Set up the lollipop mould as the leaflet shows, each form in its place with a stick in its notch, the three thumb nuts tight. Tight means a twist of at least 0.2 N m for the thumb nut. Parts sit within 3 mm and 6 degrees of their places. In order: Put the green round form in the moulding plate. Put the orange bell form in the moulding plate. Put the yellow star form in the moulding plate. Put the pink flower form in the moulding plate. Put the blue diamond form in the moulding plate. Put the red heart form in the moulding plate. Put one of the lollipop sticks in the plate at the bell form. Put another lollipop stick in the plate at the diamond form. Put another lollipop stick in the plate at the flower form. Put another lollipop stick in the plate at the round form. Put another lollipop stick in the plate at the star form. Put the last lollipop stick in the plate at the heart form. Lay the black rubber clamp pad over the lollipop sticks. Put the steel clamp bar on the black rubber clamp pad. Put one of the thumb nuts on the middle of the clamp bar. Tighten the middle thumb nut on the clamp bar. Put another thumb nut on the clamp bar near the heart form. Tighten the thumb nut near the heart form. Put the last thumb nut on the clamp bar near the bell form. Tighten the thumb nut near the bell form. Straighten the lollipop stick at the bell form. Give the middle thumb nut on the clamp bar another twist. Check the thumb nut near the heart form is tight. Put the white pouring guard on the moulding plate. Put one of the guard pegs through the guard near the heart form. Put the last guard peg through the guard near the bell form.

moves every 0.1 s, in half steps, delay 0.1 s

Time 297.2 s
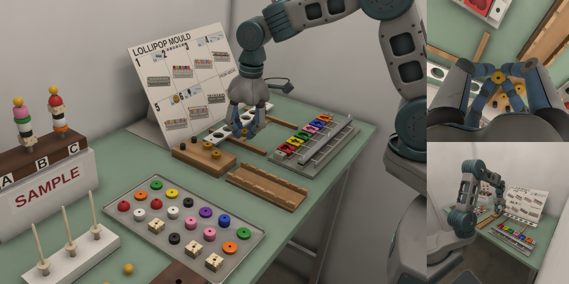C531 R531624472500600500423500436021t500481657i521500657m500521657r480500657e590527440

R571498519500464500500
R573498518500464500500
R574500519499464499500
R574500519499464499500
R570500517501464499500
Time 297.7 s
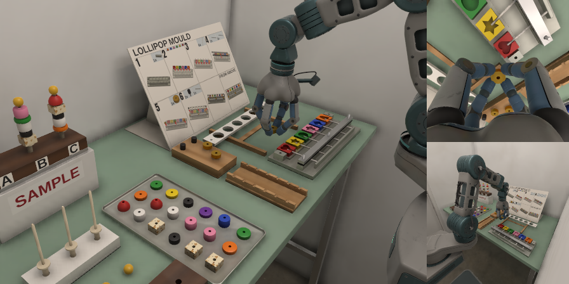C531 R551624477500600500449500414021t500481657i521500657m500521657r480500657e604524441

R569500516501466499500
R564500517500468500500
R560498516500470500500
R557498513499474499500i485501493m501484492r513501494
R555500512499476499500
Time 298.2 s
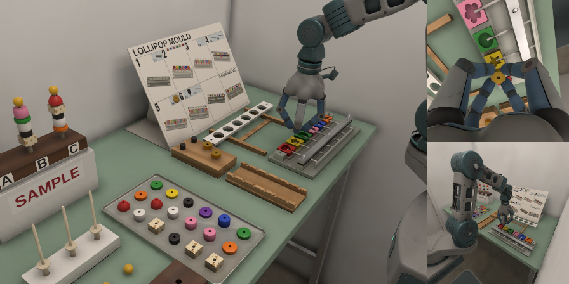C531 R567624481499600500475500403021t500481657i521500657m500521657r480500657e615522441

R550500514499476499500
R545500513500476500500
R541498512500480500500
R539500510501482499500
R535500509501482499500
